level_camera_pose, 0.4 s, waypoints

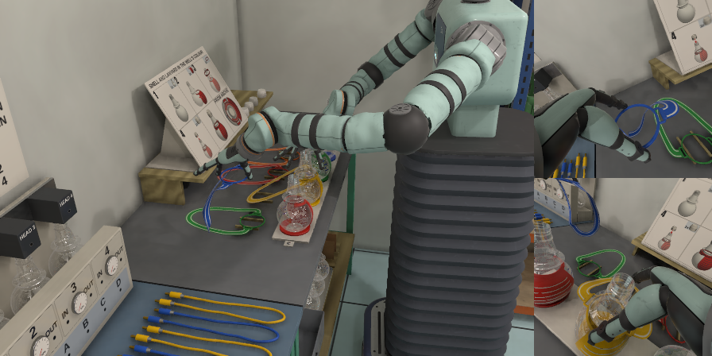R 81 675 1347, -6 91 -41, -99 0 14, 81, tips 20 -5 105, 18 92 103, 4 131 84. L -105 580 1117, 4 93 37, 99 1 -13, 81, tips 15 -2 106, 23 -81 107, 3 -129 85. Base. Camera 1596, -2 47 88, 100 5 0
R520669587494591459401500514081t500500500i500500500m500500500 L474645529504593537599501487081t500500500i500500500m500500500 B500500500

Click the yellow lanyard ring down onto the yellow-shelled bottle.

R520671587494591459401500514081i500501500m500501500 L474645529504593537599501487076t501492501i499507501
